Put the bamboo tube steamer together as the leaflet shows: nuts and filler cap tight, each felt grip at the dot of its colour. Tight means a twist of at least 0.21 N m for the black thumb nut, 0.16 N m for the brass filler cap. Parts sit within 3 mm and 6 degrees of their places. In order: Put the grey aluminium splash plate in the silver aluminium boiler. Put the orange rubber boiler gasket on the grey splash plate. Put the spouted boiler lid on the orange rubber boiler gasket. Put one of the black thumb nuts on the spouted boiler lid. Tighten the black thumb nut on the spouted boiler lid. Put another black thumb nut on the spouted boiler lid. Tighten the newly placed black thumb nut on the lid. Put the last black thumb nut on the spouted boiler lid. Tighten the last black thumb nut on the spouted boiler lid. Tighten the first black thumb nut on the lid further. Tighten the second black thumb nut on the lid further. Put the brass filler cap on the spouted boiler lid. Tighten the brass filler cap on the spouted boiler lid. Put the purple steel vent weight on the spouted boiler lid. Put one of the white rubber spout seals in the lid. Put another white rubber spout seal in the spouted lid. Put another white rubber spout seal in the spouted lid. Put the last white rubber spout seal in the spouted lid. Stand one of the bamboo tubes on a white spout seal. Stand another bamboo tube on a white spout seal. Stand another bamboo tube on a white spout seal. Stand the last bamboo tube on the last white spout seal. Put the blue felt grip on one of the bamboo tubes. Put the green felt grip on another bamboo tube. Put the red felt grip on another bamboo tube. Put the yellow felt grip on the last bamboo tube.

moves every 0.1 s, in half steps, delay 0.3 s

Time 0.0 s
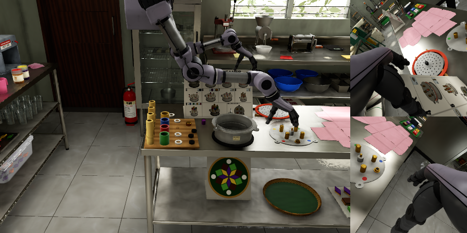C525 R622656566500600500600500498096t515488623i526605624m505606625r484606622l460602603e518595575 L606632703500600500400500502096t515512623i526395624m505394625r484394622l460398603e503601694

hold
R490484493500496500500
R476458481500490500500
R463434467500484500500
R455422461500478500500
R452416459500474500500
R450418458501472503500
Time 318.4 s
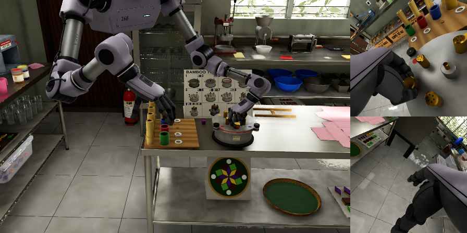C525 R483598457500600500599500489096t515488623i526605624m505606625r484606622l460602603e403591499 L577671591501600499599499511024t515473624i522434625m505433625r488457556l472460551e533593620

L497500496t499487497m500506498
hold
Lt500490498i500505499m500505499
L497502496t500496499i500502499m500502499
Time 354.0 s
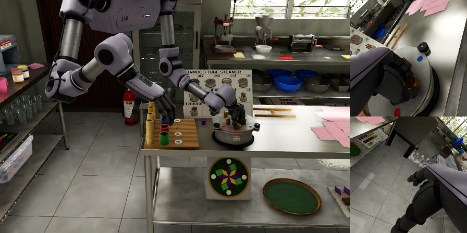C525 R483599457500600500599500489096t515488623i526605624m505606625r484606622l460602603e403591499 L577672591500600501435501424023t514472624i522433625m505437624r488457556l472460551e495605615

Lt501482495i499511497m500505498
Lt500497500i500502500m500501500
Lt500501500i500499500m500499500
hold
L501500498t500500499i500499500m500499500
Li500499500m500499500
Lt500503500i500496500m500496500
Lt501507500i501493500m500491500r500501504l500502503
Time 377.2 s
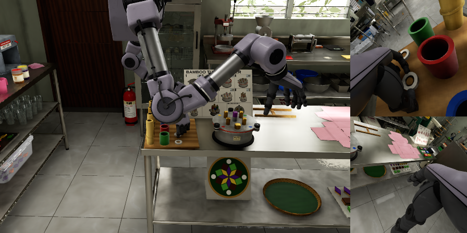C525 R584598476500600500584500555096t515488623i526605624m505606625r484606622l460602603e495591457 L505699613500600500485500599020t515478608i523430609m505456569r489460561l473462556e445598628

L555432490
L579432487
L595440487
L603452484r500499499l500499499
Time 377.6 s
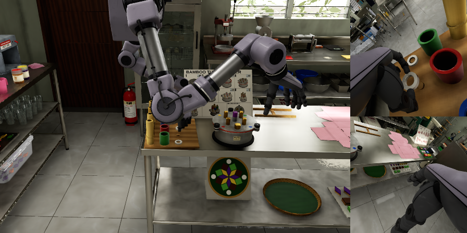C525 R583598476500600500584500555096t515488623i526605624m505606625r484606622l460602603e495591457 L509687612500600500485500599020t515478608i523430609m505456565r488459558l473462553e442597630

L608458484t501498500i500503499r500499500l500499500
L608462484m500501501r500500501l500500501
L609462485m500501502r500501502
L609462483l500500502
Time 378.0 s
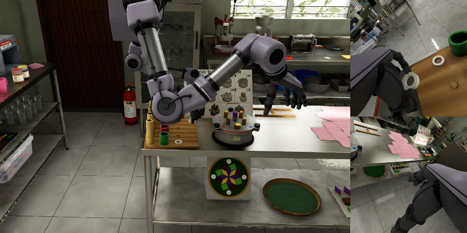C525 R584598476500600500584500555096t515488623i526605624m505606625r484606622l460602603e495591457 L526676610500600500485500599020t515478608i523430609m505455565r488458558l473461553e451601628

L608460484m500500502l500500501
L606462483
L607462486
L607466486
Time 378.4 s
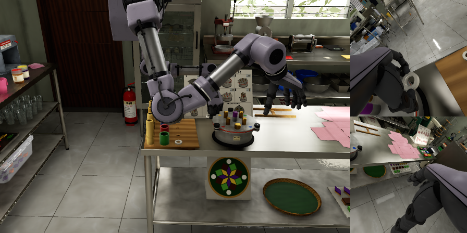C525 R584598476500600500584500555096t515488623i526605624m505606625r484606622l460602603e495591457 L551667606500600500485500599020t515478609i523430609m505456567r488459559l473461554e476605622

L609472485
L601492485
L581518488
L550538490r500500501
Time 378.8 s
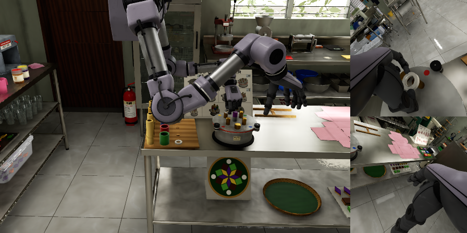C525 R584598476500600500584500555096t515488623i526605624m505606625r484606622l460602603e495591457 L574660603499600500485500599020t515479609i523430609m505456568r488459559l473461554e498603618

L523546494t501496499i500504499
L505538498m500500499r500499500l500500499
L500520500t501495499i500505499m500500498r500499498
Ll500499498
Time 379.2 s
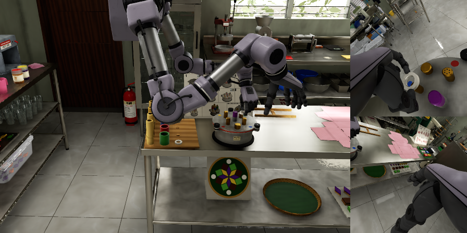C525 R584598476500600500584500555096t515488623i526605624m505606625r484606622l460602603e495591457 L588663601499600500485500599020t515479609i523430609m505456568r488459560l473461554e511599616

Lt500495499m500500498r500500498
hold
Lt500497499i500503499r500500501l500500501
L502500501m500500501l500501501
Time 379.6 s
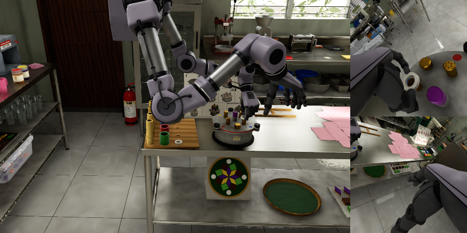C525 R584598476500600500584500555096t515488623i526605624m505606625r484606622l460602603e495591457 L589668601500600500485500599020t516478609i523431610m505456566r488458558l472461553e513598615

L502502501m500500502r500501502l500501502
L502504501
L500506500
L500508500
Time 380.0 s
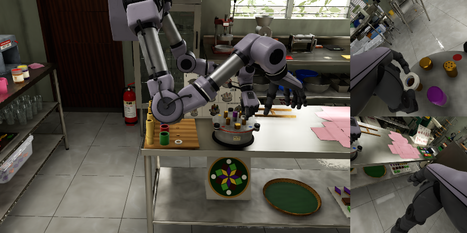C525 R584598476500600500584500555096t515488623i526605624m505606625r484606622l460602603e495591457 L589668601500600500485500599020t515478608i523431610m505456565r488458559l472461553e513598615

L500510500
L500510500
L501510498
L501510498
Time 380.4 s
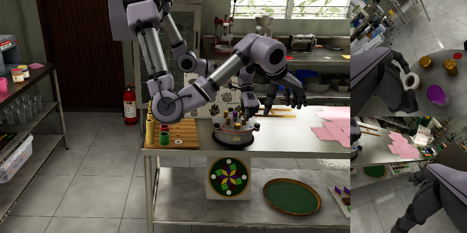C525 R584598476500600500584500555096t515488623i526605624m505606625r484606622l460602603e495591457 L589669601500600500485500599020t515478608i523430610m505456567r488459560l473461554e514598615

L500510500
L500510500
L500510500
L500508500
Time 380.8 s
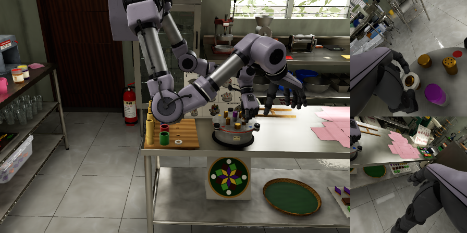C525 R584598476500600500584500555096t515488623i526605624m505606625r484606622l460602603e495591457 L590671601500600500485500599020t515478608i523431610m505456567r488459560l473461554e515597615

L500506500
L500504500
hold
hold
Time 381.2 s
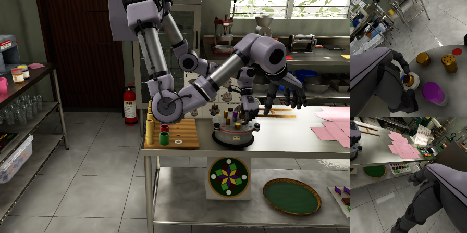C525 R584598476500600500584500555096t515488623i526605624m505606625r484606622l460602603e495591457 L590673601500600500485500599020t515478608i523430610m505456567r488459560l473461554e515597615

hold
Lt501499500i500502500
Lt500501500i500501500
L499500502i500499500
hold
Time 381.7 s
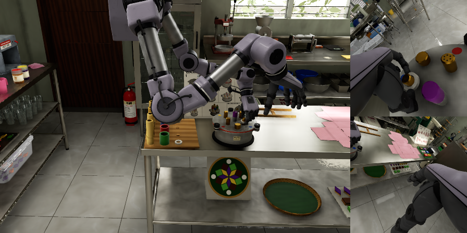C525 R584598476500600500584500555096t515488623i526605624m505606625r484606622l460602603e495591457 L590674601500600500485500599020t515478608i523430610m505456567r488459560l473461554e516597615

Lt500501500i500499500
Lt500502500i500499500
Lt500506500i501494500
Lt500505501i500493500m500500504r500501503l500501502
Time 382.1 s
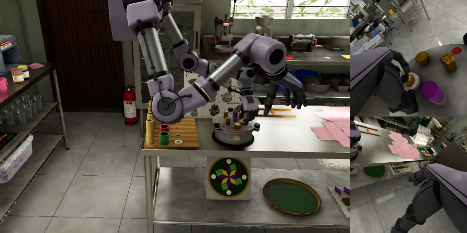C525 R584598476500600500584500555096t515488623i526605624m505606625r484606622l460602603e495591457 L589674601500600500485500599022t515480609i523429610m505456567r488459560l473461554e515597615

Lt500503500m500500505r500501505l500501504
Lm500500505l500501504
L500498500t501500499i500500499m500500504r500500503
Lr500500502l500500502
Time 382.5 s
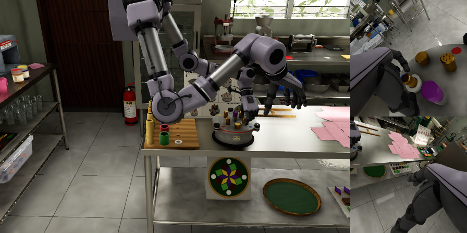C525 R584598476500600500584500555096t515488623i526605624m505606625r484606622l460602603e495591457 L589674601500600500485500599031t515485609i524423610m505456570r489460562l473462556e515597615

L501488498l500500501
L501470498
L498450499
L492436498
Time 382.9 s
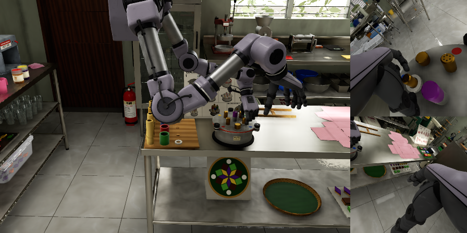C525 R584598476500600500584500555096t515488623i526605624m505606625r484606622l460602603e495591457 L590673601500600500485500599030t516485608i524423609m505456574r489460566l473462559e515597615

L466442496
L429458492
L399486490
L387510488
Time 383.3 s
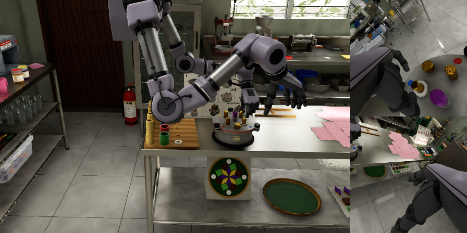C525 R584598476500600500584500555096t515488623i526605624m505606625r484606622l460602603e495591457 L587661600500600500485500599030t516485608i524423609m505456574r489460566l473462559e508600615

L387528488
L392536491
L394538491
L394538491
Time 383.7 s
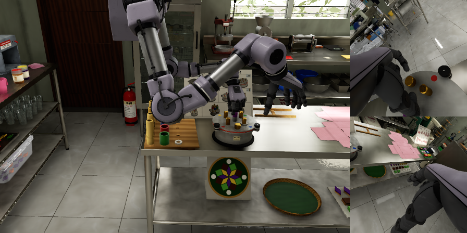C525 R584598476500600500584500555096t515488623i526605624m505606625r484606622l460602603e495591457 L568660598500600500485500599030t516485608i524423609m505456574r489460566l473462559e492605614

L391538488500500500500
L391538488
L391538488
L388542489
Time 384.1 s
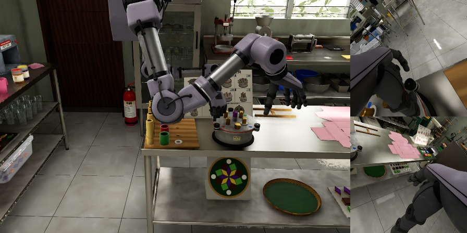C525 R584598476500600500584500555096t515488623i526605624m505606625r484606622l460602603e495591457 L543669596500600500485500599030t516485608i524423609m505456574r489460566l473462559e465605611

L395544490
L396546491
L412548492
L437554492
